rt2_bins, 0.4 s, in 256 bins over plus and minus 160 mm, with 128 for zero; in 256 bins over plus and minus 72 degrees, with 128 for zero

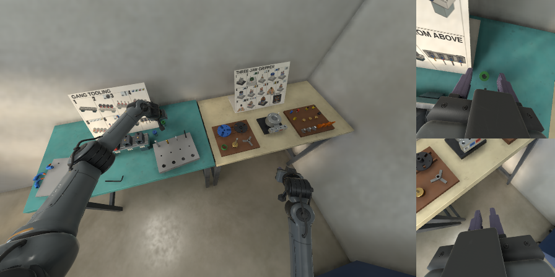R 531 -294 984, 61 -11 -79, -4 -99 11, 20. L 709 468 953, 44 24 -87, 48 -88 0, 58. Base. Head 15 60. Camera 225 17 1674, 49 13 -86, 26 -97 0

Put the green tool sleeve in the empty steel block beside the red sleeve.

0 128 128 128 128 128 128 200 129 130 120 128 128 128 137 128 128 128 128 128
